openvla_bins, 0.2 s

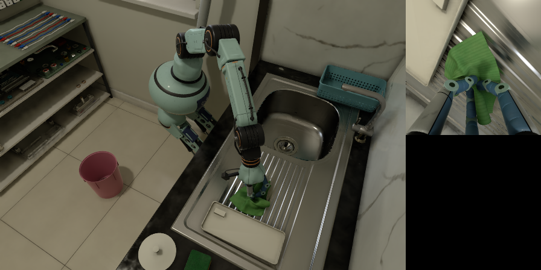R 176 215 946, 13 84 53, 33 -54 77, 7, tips 0 0 146, -4 15 142, -17 3 141. Base. Camera 1714, -1 -64 -77

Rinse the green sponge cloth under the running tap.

130 123 133 128 128 128 25 128 128 128 128 128 129 128 128 128 128 128 128
